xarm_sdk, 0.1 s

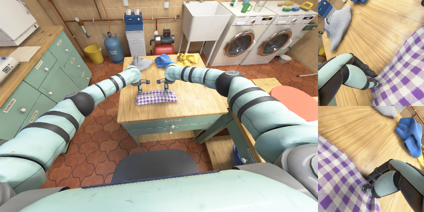R 584 -114 835, -32 0 -95, 95 0 -32, 1, tips 14 33 104, 18 47 105, 3 47 105. L 585 71 836, -32 -1 -95, -95 -1 32, 0, tips 10 -32 105, 18 -41 105, 3 -44 105. Base. Head -6 54. Camera 99 -8 1423, 53 -6 -85, -10 -100 1
right.set_servo_cartesian([584.1, -114.0, 835.3, -161.6, -0.1, 90.3])
right.set_gripper_position(15)
right.move_thumb(14.2, 32.9, 103.6)
right.move_index(17.6, 47.4, 105.1)
right.move_middle(3.3, 46.6, 104.6)
left.set_servo_cartesian([584.7, 70.6, 836.4, 161.3, -0.2, -89.5])
left.set_gripper_position(0)
left.move_thumb(10.4, -32.3, 105.2)
left.move_index(17.6, -41.5, 105.2)
left.move_middle(3.2, -43.6, 105.4)
base.move(0.0, 0.0, 0.0)
head.move(-5.7, 54.4)

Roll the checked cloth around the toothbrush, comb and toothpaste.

right.set_servo_cartesian([586.9, -114.2, 836.3, -162.5, 0.0, 90.3])
right.set_gripper_position(182)
right.move_thumb(12.2, 20.9, 104.5)
right.move_index(17.6, 56.4, 105.0)
right.move_middle(3.3, 55.6, 105.6)
left.set_servo_cartesian([586.5, 70.3, 838.4, 162.3, -0.3, -89.5])
left.set_gripper_position(58)
left.move_thumb(13.4, -28.3, 103.2)
left.move_index(18.6, -54.5, 105.2)
left.move_middle(3.2, -50.6, 104.4)
base.move(-0.2, 0.0, 0.0)
